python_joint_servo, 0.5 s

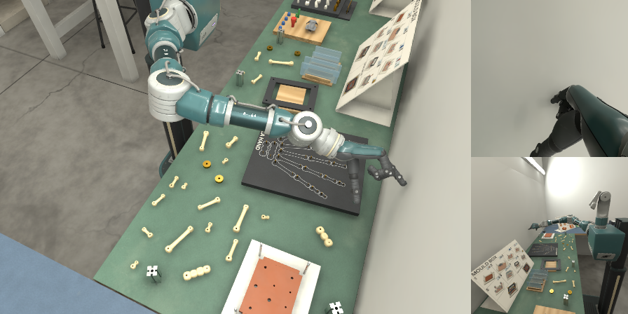R joints 105 59 -112 74 36 -17 13, 766 -422 216, 67 -52 -54, 73 61 31, 68, tips 15 -12 123, 14 97 126, 6 44 74, -10 40 66, -22 39 60. Torso joints 655. Base. Camera 631 -919 877, -25 54 -80, 91 40 -1
arm.servo_j([1.831, 1.023, -1.960, 1.296, 0.621, -0.303, 0.231])
arm.gripper.move(0.068)
arm.move_thumb(0.015, -0.012, 0.123)
arm.move_index(0.014, 0.097, 0.126)
arm.move_middle(0.006, 0.044, 0.074)
arm.move_ring(-0.010, 0.040, 0.066)
arm.move_little(-0.022, 0.039, 0.060)
torso.move(0.655)
base.move(0.000, 0.000, 0.000)

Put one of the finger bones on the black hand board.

arm.servo_j([1.794, 1.108, -1.887, 1.420, 0.581, -0.448, 0.329])
arm.gripper.move(0.072)
arm.move_index(0.016, 0.106, 0.124)
arm.move_middle(0.006, 0.043, 0.074)
arm.move_ring(-0.010, 0.040, 0.067)
arm.move_little(-0.021, 0.039, 0.060)
